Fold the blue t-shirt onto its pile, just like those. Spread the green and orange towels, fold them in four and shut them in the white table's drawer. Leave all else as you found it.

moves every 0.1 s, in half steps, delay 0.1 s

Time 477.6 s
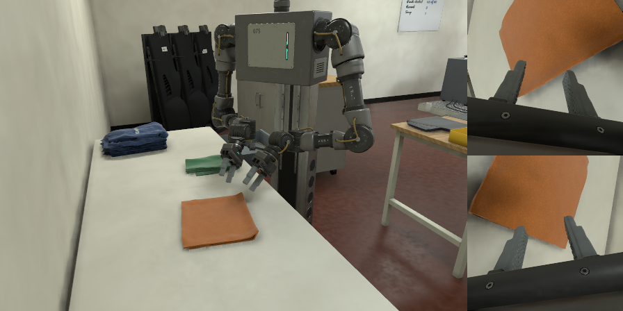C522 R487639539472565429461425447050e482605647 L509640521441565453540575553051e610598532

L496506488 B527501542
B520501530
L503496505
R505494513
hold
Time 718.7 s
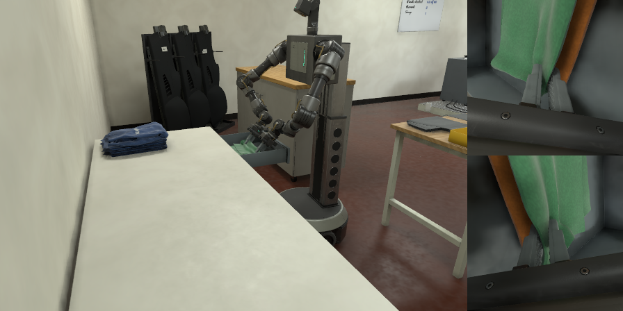C522 R514683762440575471429434476011e513593828 L529683721434575490571566524010e587611664

R505498504501502497515 L503498501500500500518
L501496502
R503496501 L504496503
R509490500 L508490503
R514484502 L512482505
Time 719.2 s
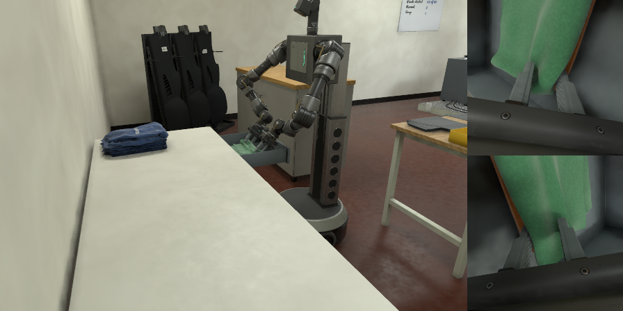C522 R514682763441575471428435476033e514593829 L529683721435575490571566525034e586611663

R518480504502498499500 L514480506501500497500
R516480505 L517480507
R517480507501500497500 L516480505
R519478506 L516478505499500498500
R517466507502500495500 L517468507502500495500
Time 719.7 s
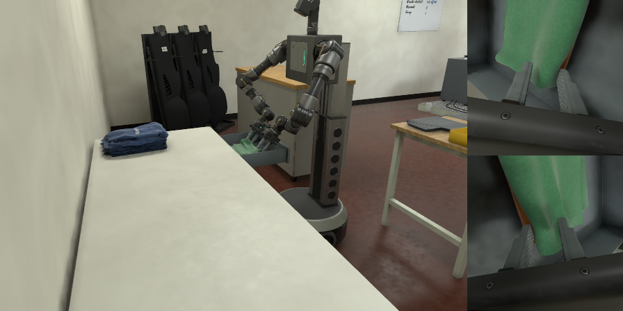C522 R519678764442576472428436475033e512591830 L533678723435576490572565525034e583609664

R515454503503500492500 L514456506503500492500
R513450504503500492500 L514448506503500492500
R513450504503500492500 L513446507503500492500
R510446502503500492500 L509446504502498490500e451454491
R505442502503500492500 L505444502502498490500e476464479
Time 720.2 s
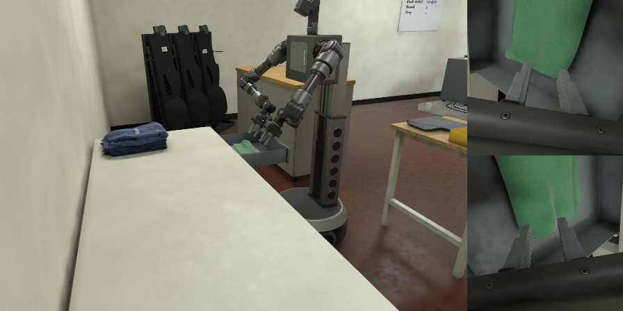C522 R523666765447580473424441473033e517595844 L537666724440580492576560526034e572601664

R504438500503500492500 L503440501503500492500e495476473
R503436501503500492500 L503438501503500492500
R502434499503500492500 L503436501503500492500
R500438500502500495500e558536477 L503440501503500492500
R497460499501500497500e516514483 L503462501502500495500
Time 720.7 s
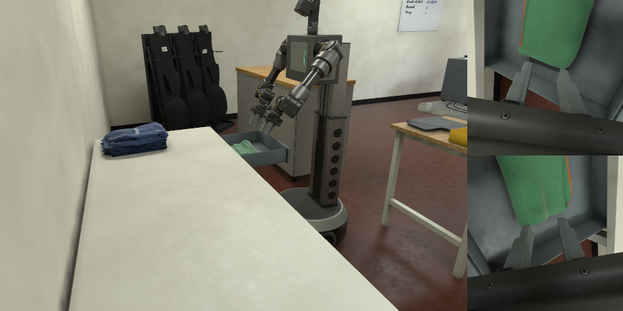C522 R524650766454586476419449471033e550617856 L538650725447584494580553528034e568594658

Re496502493 L498486501501500497500
R500498500500502500500 L498498501
R502500499
hold
hold
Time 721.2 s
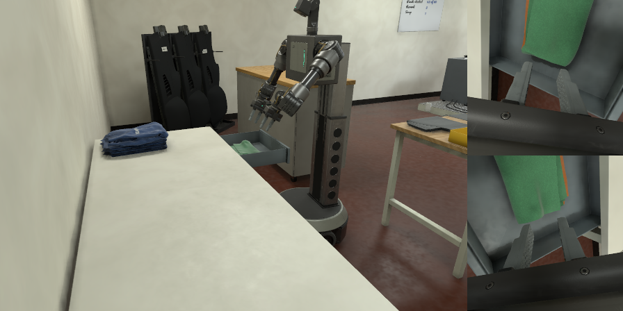C522 R524645766455586476418450472033e552619854 L539646725449586495582550528034e567593658

hold
hold
L497500499
hold
hold
hold
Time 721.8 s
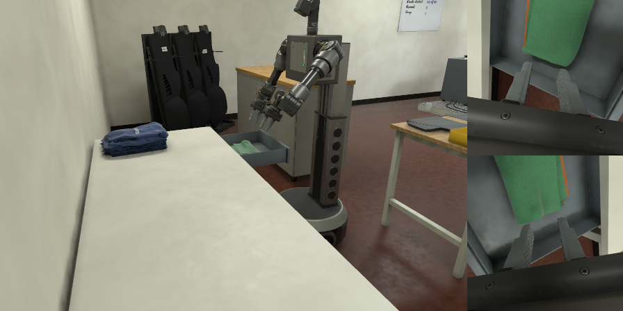C522 R524645766455586476418450472033e552619854 L538646725449586495582550528034e567593658

R491518500500500500494
R483536502500500500487
R479546502499500503500
R479546502499500503487
R479544502
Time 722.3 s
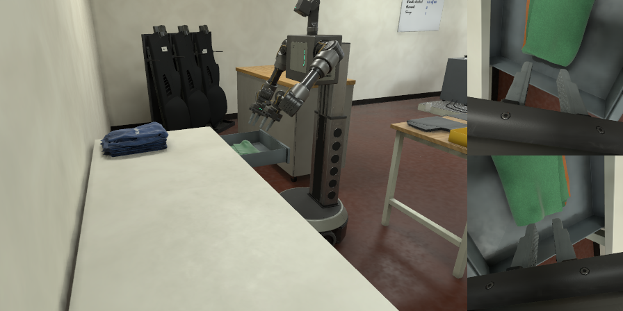C522 R521651766455586476418449472020e553619855 L538646725449586495582550528034e567593658

R482544500498500501495
R479542499499500503500
R479542502499500503493
R479544499
R482540500
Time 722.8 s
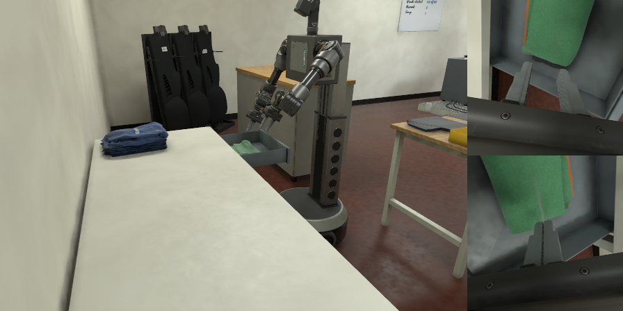C522 R515663766453585476419448472000e553619856 L538646725449586495582550528034e567593658

R488524499
hold
hold
hold
R499514507
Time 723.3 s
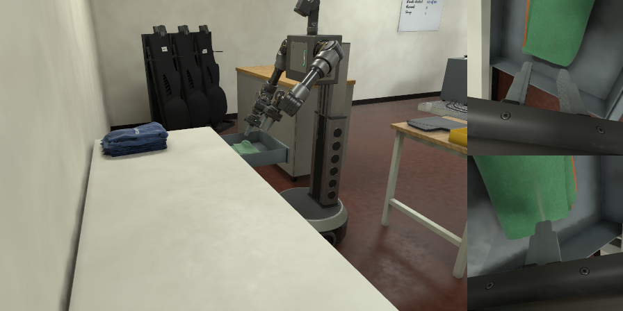C522 R513669766453585476419448472000e554620856 L538646725449586495582550528034e567593658

R497528513
R497534515
R497532513
R496526506
R494518501
